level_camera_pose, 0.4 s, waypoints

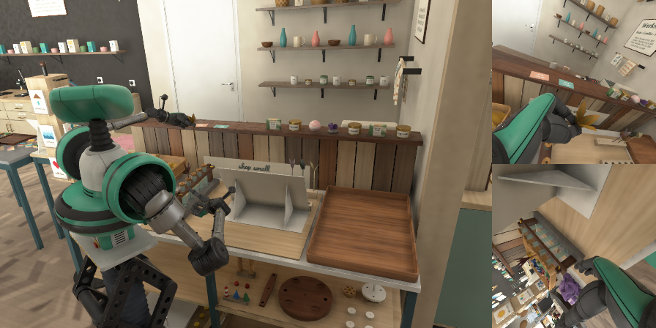R -274 732 1338, -79 -24 56, 4 89 45, 96, tips 15 -12 123, 21 106 124, 4 106 125, -13 107 122, -28 104 102. L -301 503 1708, 85 50 -17, -16 -6 -99, 0, tips 15 -39 125, 17 -51 125, 6 -44 69, -10 -41 61, -21 -40 55. Base. Camera 924, -2 40 92, 100 5 0
R431683584421476556504589545096t500500500i500500500m500500500r500500500l500500500 L425626677585550483484494401000t500500500i500500500m500500500r500500500l500500500 B500500500

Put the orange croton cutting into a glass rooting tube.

R431683585421476556504589545096 L426649676580551467471484406001t501493498i500503499r500500501
